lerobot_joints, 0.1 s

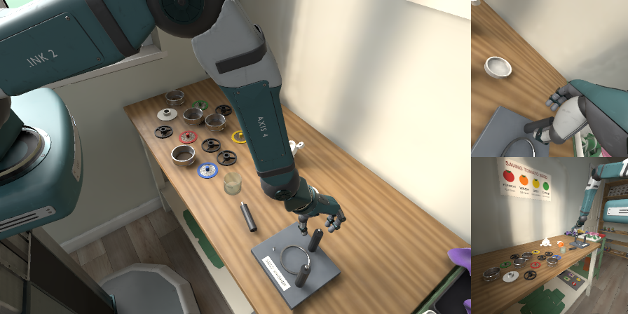R joints 22 62 101 -22 -14, 595 -211 101, -1 -15 -99, 98 -19 2, 50, tips 15 14 125, 21 79 125, 4 79 125. Torso joints 823. Camera 259 -436 718, 30 62 -72, 90 -43 0
{"j1.pos": 22.2, "j2.pos": 61.8, "j3.pos": 101.2, "j4.pos": -22.2, "j5.pos": -13.9, "grip.pos": 52, "thumb_x.pos": 15.2, "thumb_y.pos": 13.9, "thumb_z.pos": 124.6, "index_x.pos": 20.7, "index_y.pos": 79.4, "index_z.pos": 125.4, "middle_x.pos": 3.9, "middle_y.pos": 79.1, "middle_z.pos": 125.5, "t1.pos": 823.4}

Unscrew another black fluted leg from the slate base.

{"j1.pos": 22.9, "j2.pos": 61.8, "j3.pos": 101.4, "j4.pos": -22.3, "j5.pos": -8.1, "grip.pos": 52, "thumb_x.pos": 15.4, "thumb_y.pos": 14.2, "thumb_z.pos": 124.6, "index_x.pos": 20.7, "index_y.pos": 79.6, "index_z.pos": 125.4, "middle_x.pos": 3.9, "middle_y.pos": 78.8, "middle_z.pos": 125.2, "t1.pos": 823.4}
